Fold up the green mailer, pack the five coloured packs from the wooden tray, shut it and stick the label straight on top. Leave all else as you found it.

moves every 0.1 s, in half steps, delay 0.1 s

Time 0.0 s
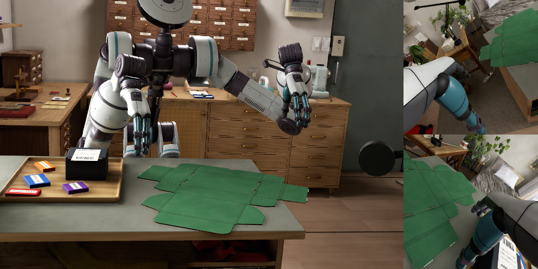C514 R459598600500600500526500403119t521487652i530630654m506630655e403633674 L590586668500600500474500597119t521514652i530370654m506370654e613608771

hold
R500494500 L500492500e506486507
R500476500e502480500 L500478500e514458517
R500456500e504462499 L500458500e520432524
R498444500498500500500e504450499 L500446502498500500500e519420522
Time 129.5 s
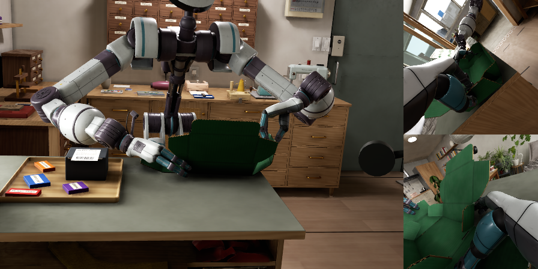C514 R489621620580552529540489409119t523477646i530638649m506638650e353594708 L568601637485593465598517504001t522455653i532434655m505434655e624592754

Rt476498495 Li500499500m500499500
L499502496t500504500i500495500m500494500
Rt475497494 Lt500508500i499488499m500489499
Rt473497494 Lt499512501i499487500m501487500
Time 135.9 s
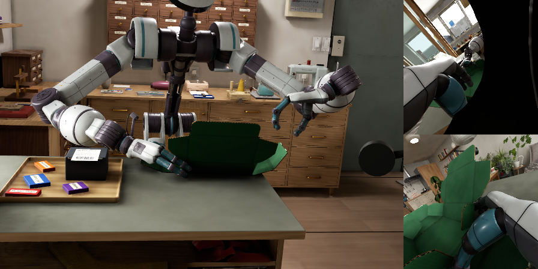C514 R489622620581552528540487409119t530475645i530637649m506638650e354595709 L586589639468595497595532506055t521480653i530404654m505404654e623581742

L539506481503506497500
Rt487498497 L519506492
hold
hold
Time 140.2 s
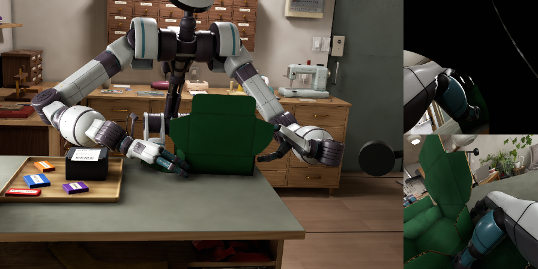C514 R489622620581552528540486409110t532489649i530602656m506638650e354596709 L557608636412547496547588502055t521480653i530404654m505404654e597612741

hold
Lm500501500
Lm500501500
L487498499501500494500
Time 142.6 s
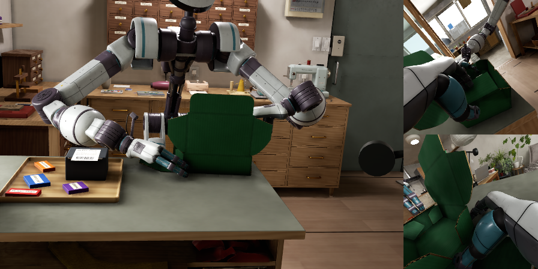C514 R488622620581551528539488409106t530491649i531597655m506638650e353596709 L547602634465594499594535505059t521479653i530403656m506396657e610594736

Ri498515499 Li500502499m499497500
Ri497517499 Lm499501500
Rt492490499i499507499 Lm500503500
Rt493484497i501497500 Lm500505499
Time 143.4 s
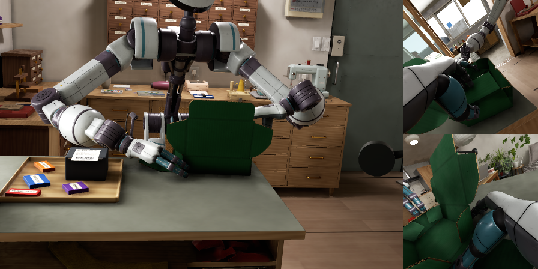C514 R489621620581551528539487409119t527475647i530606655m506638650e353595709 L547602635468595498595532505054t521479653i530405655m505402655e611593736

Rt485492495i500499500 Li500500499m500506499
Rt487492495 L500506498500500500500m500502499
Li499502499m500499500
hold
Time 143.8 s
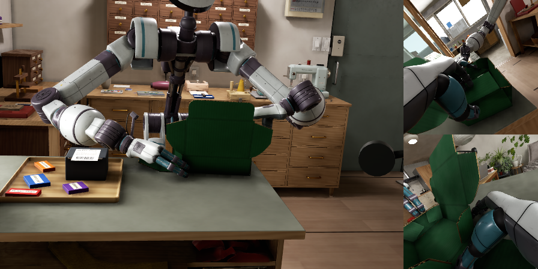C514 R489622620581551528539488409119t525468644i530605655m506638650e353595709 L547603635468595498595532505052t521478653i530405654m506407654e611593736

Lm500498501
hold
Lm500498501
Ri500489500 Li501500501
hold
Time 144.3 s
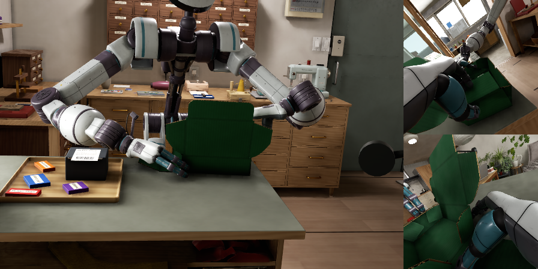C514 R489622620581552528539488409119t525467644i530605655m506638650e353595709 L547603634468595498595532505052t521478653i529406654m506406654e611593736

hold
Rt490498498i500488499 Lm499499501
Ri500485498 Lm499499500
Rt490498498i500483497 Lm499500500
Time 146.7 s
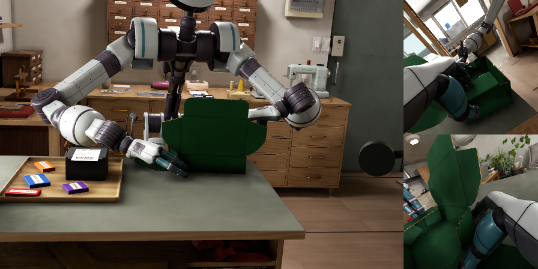C514 R489622620581552527539487409119t522455632i529595655m506638650e353596709 L543605637469595498595531503052t521478653i530405655m506407653e610595736

Rt499499499 Li500501499
Lm501496503
Rt498512511i500538495m500503498
Rt497520512i500544491m500507495 Li500501500m501496504
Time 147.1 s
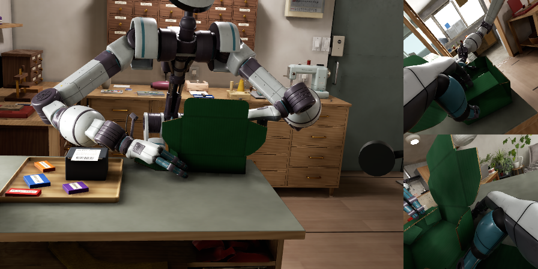C514 R489622620581552527539487409119t524455634i529602655m506639650e353596709 L543605637469595498595531503052t521478653i530405654m506406653e610595737

Rt496516509i500541489m500508494
Rt494506500i500522489m500511492
Rt494495493i500515490m500510491 Li500499500m501495504
Rt491490488i500512490m500508492
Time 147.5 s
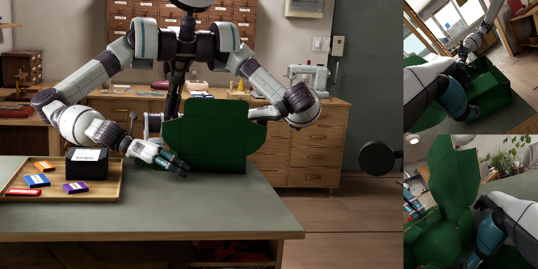C514 R489622620581552528539487409119t525468642i530646642m505651640e353596709 L543605637469595498595531503052t521478653i530406654m506406654e610595737

Rt491489486i500514489m500507493 Lm501495504
R500508498t493490486m500507494
Rt496491489
Rt497491489
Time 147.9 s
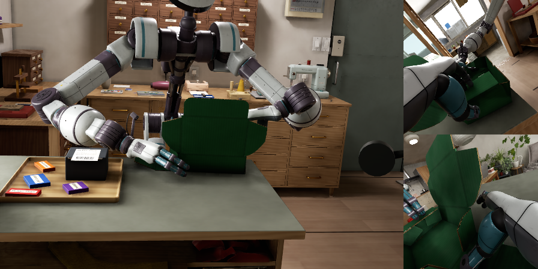C514 R489622620581552527539487409119t519462634i530660631m505659632e353595709 L543605637468595498595532503053t521478653i530405654m506405655e610595737

R498500502t498490488
R494484510t498489488
R490478529503500495500t500488488 L492526502503502495500
R489482554513504493500t504490490 L493526504504502499500
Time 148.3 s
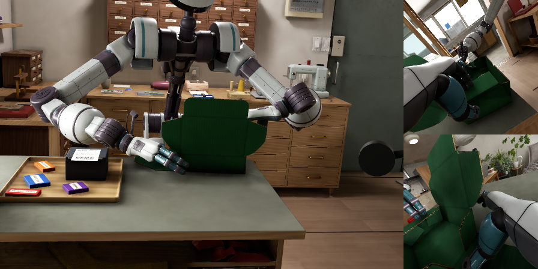C514 R488619623582551527539488409119t514457630i530660631m505660632e351593710 L543605637468595498595532503052t521478653i530405654m506406655e610595737

R493494565521510491500t506497498 L495524503503502505500m500495503
R500498557522516489500t506499501e458458521 L497524505504502511500m500494503
R506500540518520490500t504500501e468462513 L497524507503502514500
R511498524512520491500e483478508 L497520505503500514500
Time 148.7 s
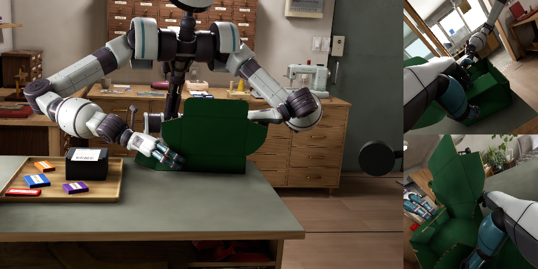C514 R488617634587542525528499404119t521455630i530660631m505660632e342585715 L543606637459591498591541503054t521478653i530405654m506403656e609599739

R518498517507518494500e497514515 L497518505501502514500m500497501
R519498514505518495500e511550530 L497514505501502514500m500499500
R521498510505520497500e527586547 L497512505503500512500m500501500
R518496506503522497500e536598556 L497506503502500510500
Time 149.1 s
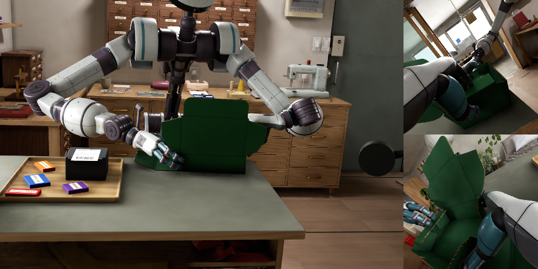C514 R491617637591538515515502401119t521455630i529660631m505660632e344594721 L542607638449586498586551503055t521478653i530405654m506400656e607603742

R513498503500518500500i501499500e534580546 L498504502500500508500m501504499
R508500500498512500500e528556533 L498504502499502506500m501504499
R508500498500508500500t501501500e523542524 L498504502501502504500
R508502500500508500500e521536520 L498504500m500503499
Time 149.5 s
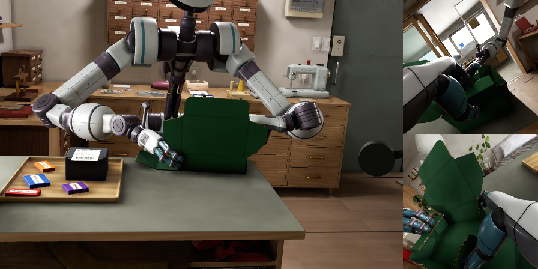C514 R493616637593537506506502400119t520455629i530659631m505660632e349606728 L542607639444583498583556502055t521479653i530405654m506403655e606604742

Re515526513
Rt502501501 Lt502494500i500503500m499503499
Lt502492500
Rt503501501 Lt502493500
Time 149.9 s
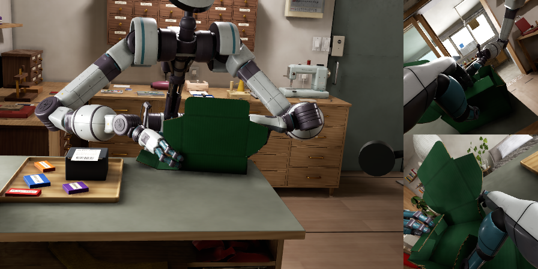C514 R494616637593537504504502400119t520455629i530659631m505660632e350608729 L542607639445583498583555502053t520479653i530407654m506404655e606604742

R504504501
R505506513500504500500
R509510521500506500500 Lt502495500
R518512517498508500500t502502501 Lt502497500i500499500
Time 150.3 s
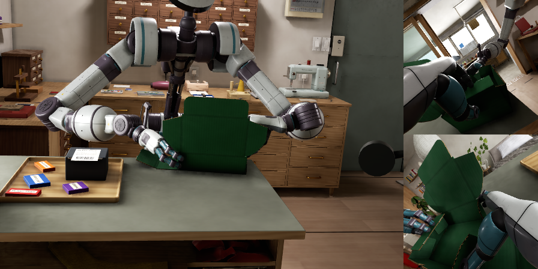C514 R494617639593537503503502400119t522455629i530659631m505660632e351610732 L542607639445583498583555502052t520478653i530408654m505405655e606604742

R522512506496510501500 Lt502498500m500501500
Lt503498500i500498500
R511508496
Rt499503502 Lt504495500
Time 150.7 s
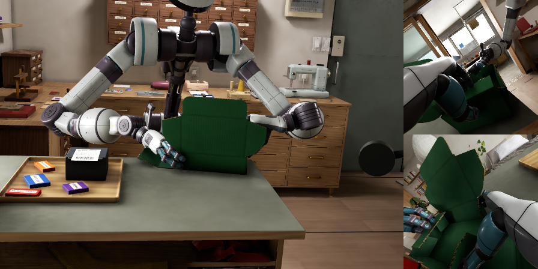C514 R496617640593537501500501400119t523454629i530659631m505660632e354615734 L543607639445583498583555502055t518481653i530406654m505405655e606604742

Lt505493500i500501500
Rt498503502 Lt505492500i500502500
R500506502498506502500
R493508508t497504502
R495510513496510501500
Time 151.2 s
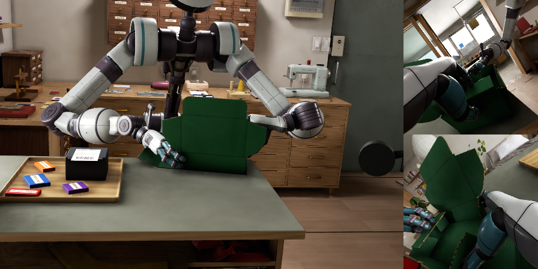C514 R495618640593538500500501400119t522455630i530659631m505660632e354615736 L543607639445583498583555502053t519480653i530407654m505404655e607604742

R499510516496512501500 Lt504496500
R509510514496510501500 Lt503497500i500499500
R517506504t501500500 Lt503498500
R518502498 Li500498500
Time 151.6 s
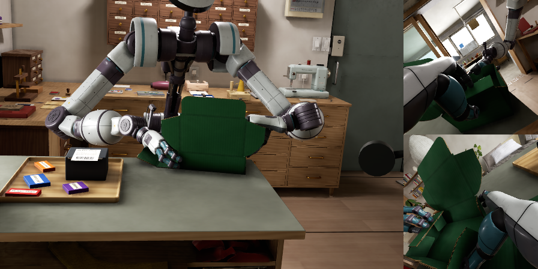C514 R495619643592538495494499400119t520457631i530660630m505660632e358622742 L542607639445583498583555502053t520480653i530407654m506404655e606604742

R514504497 L496504499
Rt502502501 Lt503496500
Lt503494500i500502500
Rt502503502m500499501 Lt504492499
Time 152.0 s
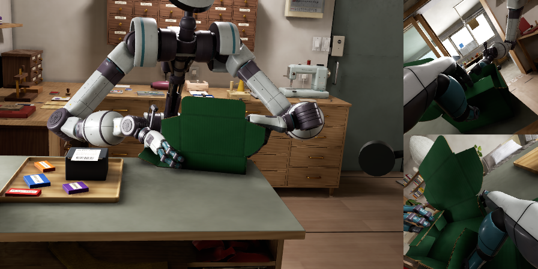C514 R496619643592538495495499400119t520455629i530660630m505660632e358622742 L543607639445583498583555502055t519481653i530406654m505405655e606604742

R506500501500504500500t502505504m500496504
R504496501500506500500t502508508m500492507
R505494503t502511511m500495505
R503492503500506500500m500495505
R503492503t504503504i500499501m501500500 Lt504493500
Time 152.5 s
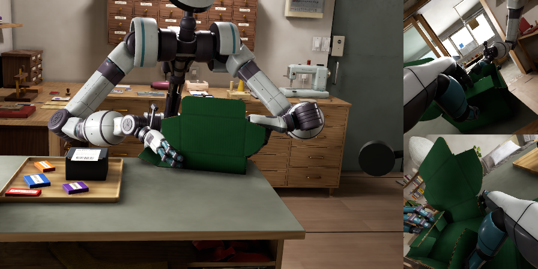C514 R496618644592538494493500400119t518458634i530660630m505654638e359623743 L543607639445583498583555502054t519480653i530407654m505405655e606604742

R502492502500508500500t504500498i500496503m500499500 Lt504493500
R502494500t504499497
Ri500497502 Lt504494500
Rt503503502
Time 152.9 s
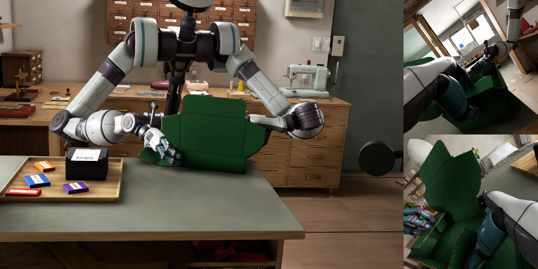C514 R495617644592537491491499400119t518456631i530658632m506653638e360625746 L543607639444583498583556502054t520480653i530407654m506404655e606604742

Ri500499500 Lt504495500
Ri500500499 Lt504496500i500499500
Rt503504503 L496504501501498504500m500501500
L498504500502498508500
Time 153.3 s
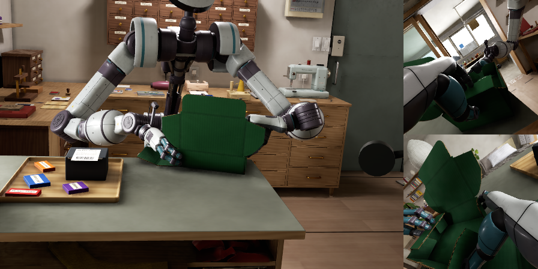C514 R495617644592537491490499400119t518456631i530658631m506653638e360625746 L543607639444583498583556502054t520480653i530407654m506404655e606605742

Ri500500501 L500504502501500512500t504494500i500501500
Rt503503502i500499501 L502502502501500514500m500502500
R506500499 L502502502501500512500t504493500
L500502500500500510500t504495500
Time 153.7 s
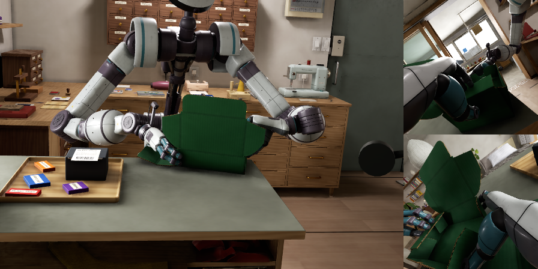C514 R495617644592537491490499400119t519456630i530658631m506653638e360625746 L543607639437578498578563502053t520479653i530407654m506405655e605607743

L498502500502500508500t503496500i500499500m500501500e498502502
Lt502497500
L496502501500500502500t502498500
Li500499500
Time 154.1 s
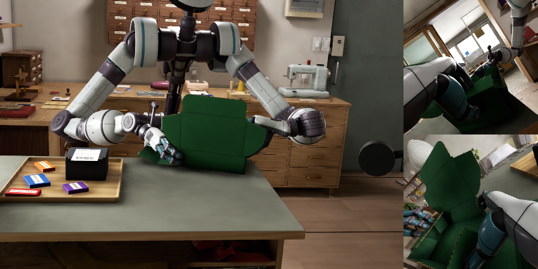C514 R495617644592537491490499400119t519456630i530658631m506653638e360625746 L544607639435576498576565502054t520480653i530406654m506405655e605607743

Lt502498500i500499500
Rt502503503
R503500497 L500504500t502497500
R503502497 L502504500t502496500i500501500
R502502498 L502504500t502495500
R502502498 L502502500
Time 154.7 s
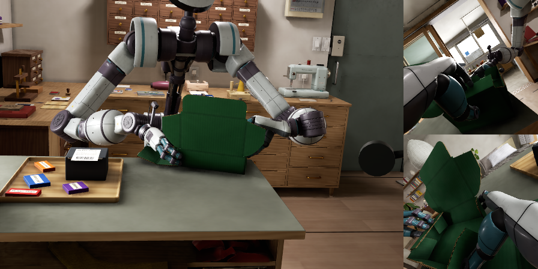C514 R495617644592537491490500400119t519456631i530658631m506653638e360625746 L544607638435576498576565503053t520479653i530406654m506405655e605607744

R502502498 L502502500t502497500
R502502498t502504502i500499501 L502502500t502498500
R500502498 L504502501t501499500i500499500
Rt501503502 L504502501t501500500
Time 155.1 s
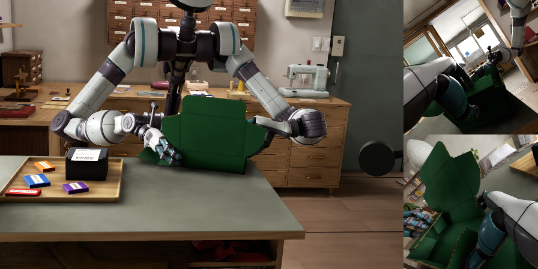C514 R495617644592537491490500401119t519458631i530657632m506653638e360625746 L545607638435576498576565502052t521478653i530406654m506404655e605607743

Ri500499502m500499501 L504502501
R502502498t500502502i501498502 L504502499
R500502498t500503502m500498501 L504502499i500499500
R500502498i501497502m500498501 L504502499t500501500
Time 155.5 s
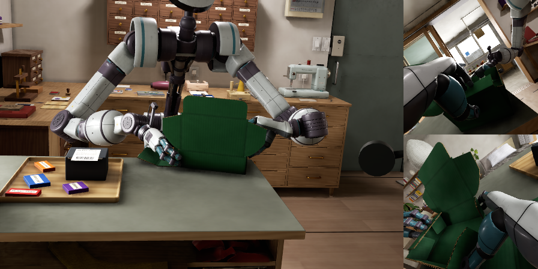C514 R495618643592537491490500401119t519459632i530657633m506652639e360625746 L546607638435576498576565503053t521478653i530406654m505404655e605606744

R498502498t501503502m500498501
Rt502504503i500497502 L502502500
Rt502504503i499497502m500499501 Li500501500
Ri499497502
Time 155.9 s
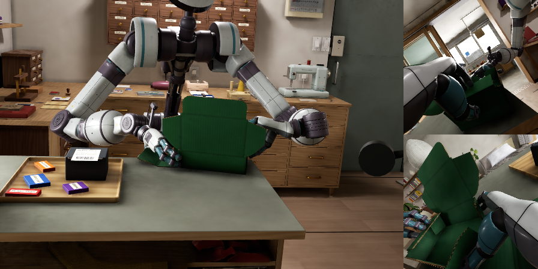C514 R494618643592537491490500401119t520461634i530656634m506650640e360625746 L546607638435576498576565503054t521479653i530405654m505404655e605606744

hold
Ri500498502m500499501 Lm501502499
hold
hold
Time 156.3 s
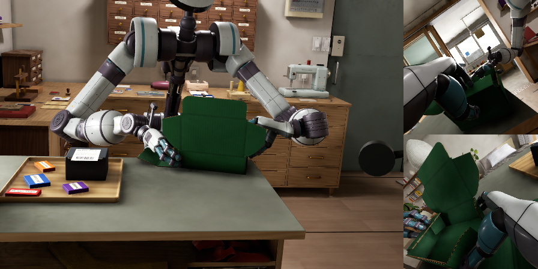C514 R494618643592537490490500401119t520462635i530655635m506649641e360625746 L546607638435576498576565503053t521479653i530406654m506405655e605606744

R504500499t500502502
hold
Ri501497502m500499501 Lm500502500
Rt500502501 Lt501499500
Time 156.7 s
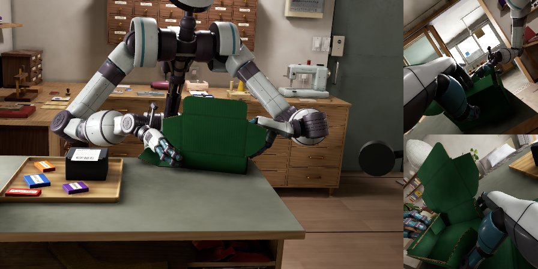C514 R494618643592537490490500401119t520463636i530655635m506648641e360625746 L546607638435576498576565503053t521479653i530406654m506405654e605606744

hold
hold
R502500502 Lm499501500
hold
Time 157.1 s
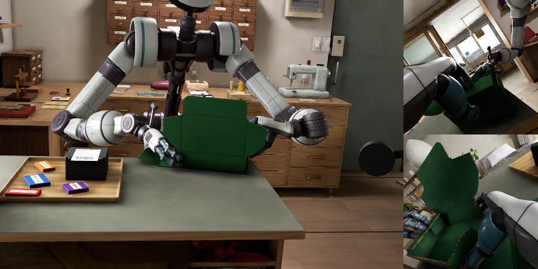C514 R494618643592537490490500401119t520463635i530654636m506648642e361625746 L546607638435576498576565503053t521479653i530406654m506405654e605606743

R500500502 Lt501498500
R500500502
R500500502
R500500502t500502502i500497502m500499501
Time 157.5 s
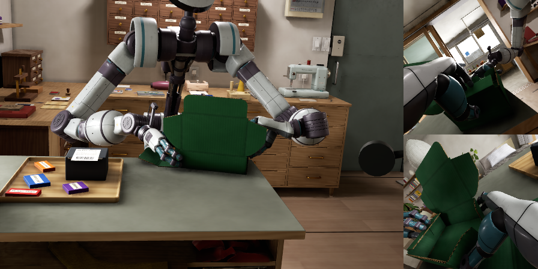C514 R494618643592537490490500401119t520464636i531654636m506648642e360625746 L546607638435576498576565502053t521479653i530406654m505405654e605606744

R501500504
R501498504t500503502
Rt500503502i500495503m500499501
Rm500498500 Lt501498500
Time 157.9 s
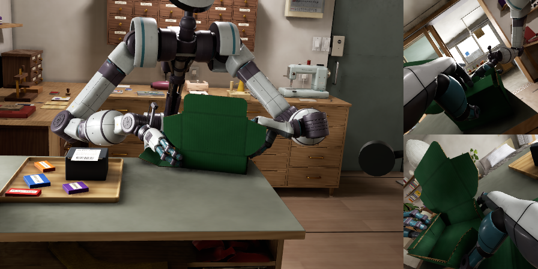C514 R494617644592538490489500401119t519465637i530653637m506647643e360625747 L546607638435576498576565503053t521479653i530406654m505406654e605606743

Rt501503502 Lm501501500
Rm500499500
hold
Rt501504503i500496503m500499501
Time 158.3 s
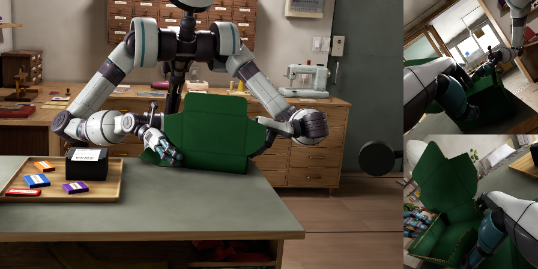C514 R494617644592537490489500401119t519466638i530651638m506645643e360625747 L546607638435576498576565503053t522479653i530406654m506406654e605606743

R500502502
Lt501497500
R501502504i500496502m500498501
Rt500503502i500496502m500497501
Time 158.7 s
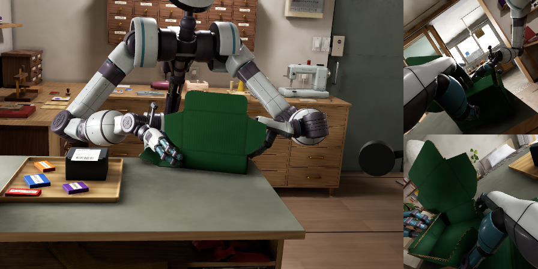C514 R494618644592537490490499401119t520468640i530650639m506645644e360625748 L546607638435576498576565503053t522479653i530406654m506405654e605606744

R503500503i500495502
R503500503t500503502m500496501 Lm499501501
L498502498501502496500t500497500
Rm500496502 L494502499500502490500
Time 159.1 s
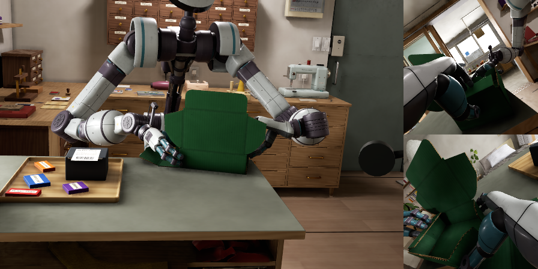C514 R494618645592538490489500401119t520470642i530648640m506644644e360626748 L546607638436576498576564502052t522478653i530406654m506405655e605606743

Rt500504502i501496503m500494503 L491502498501502485500
Rt500505503i501495504m500493504 L490502500500504482500m500500499
Ri501494504 L487504499500506473500
Rt500506503m501493503 L486508501500506469500
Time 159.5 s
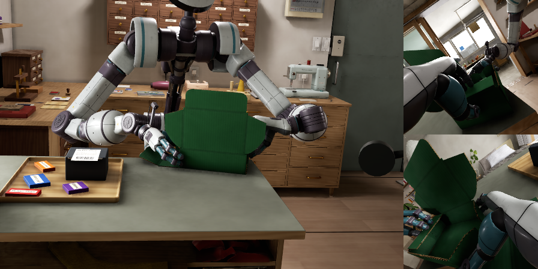C514 R494618645592538489489499401119t519470642i530646642m505642646e361626748 L545608638446584500584554500052t522478653i530406654m505406654e607602741

Rm501492503 L488508501500504471500t500498499
Ri500496502 L490508500499502478500
Rt501506502m500492503 L492504500501502485500
Rt501506502i500496502m500492503 L494504501500502492500t500499500
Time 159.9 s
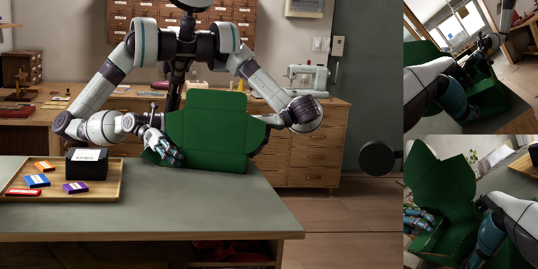C514 R494618645592538489489499401119t519473643i531643643m505640648e361626749 L544609638461592501592539499052t522478653i530406654m505406654e608598738

Ri500497502 Lm501500500
Rt500506502i500497502m501491503 L498504500500500498500t499498500
hold
Rt501504502m500493503
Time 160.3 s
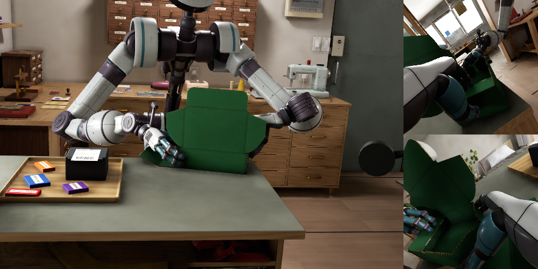C514 R494617645592538489489499401119t519476644i531642644m506641648e361626749 L544610638463593501593537498053t521479653i530406654m506405654e609598738

Rt501501500i500500501m500494502 L498504500501502496500t500500501i500501500m500499500
Rt501500500i500501500m500495502 L494510501501506484500i500504500
Rt501499499m500496501 L492518502500510469500
Rt501498499i499501500 L496524501499510465500i500504500
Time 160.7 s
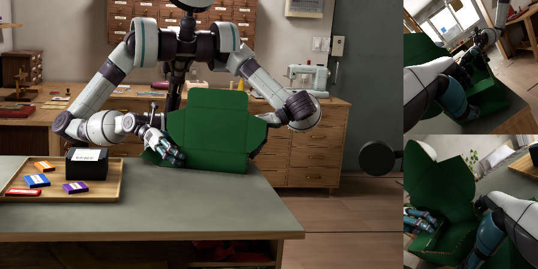C514 R494618645592538489489499401119t520475644i531644644m506641649e361626749 L544611639473596502596527495053t521480654i530409654m506404654e609595736

Ri499501500m500497501 L500528500498510470500t500492499i500501500m500502500
Rt501498499i499500500 L505526497497508476500i500501500e503478485
L507522496497506478500t500493499i500502500m500503500
L510518498499504484500i500503500
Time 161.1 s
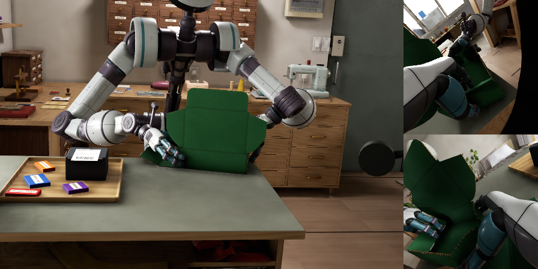C514 R495618645592538490489499401119t521472643i530645644m506641649e361626748 L546617638492600501599508489044t521473653i530410654m506406654e609590732

Ri500498501 L508520500499504488500t500497500m500502500
Rt500501501i500497501 L512518497498504490500t500497500i500503500m500502500
Rt500502501m500497500 L514514497498502490500t500497500m500503500
Ri500497501 L510508498t500496500i500504500
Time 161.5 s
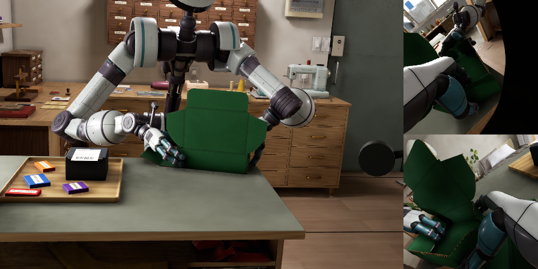C514 R495618645592538490489499401119t521472643i530643644m506640649e361626748 L548620638499600500599501487039t522470653i530411654m506409654e609590732

Lt500496499i500506499m500503500
Rm500497501 Lt500495499i500507499m500503500
Lt500495499i500508499m500504500
Lt500495499i500508499m500504499
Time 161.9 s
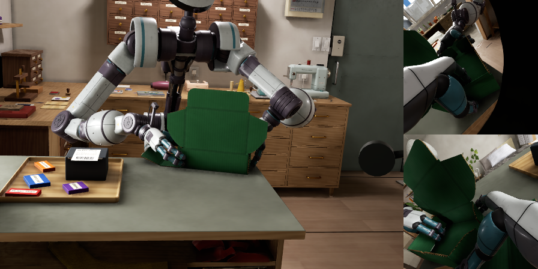C514 R495618645592538490490500401119t522473643i530642645m506640649e361626748 L548621638501600500599500487032t522465652i530414654m506412654e609589732

Lt501493499i500507499m500503499
Rm500499500 Lt501492498i499508498m500503499
Ri500501500m500501500 Lt501490498
Rt500499500 Lt501489497i500509498m500503499
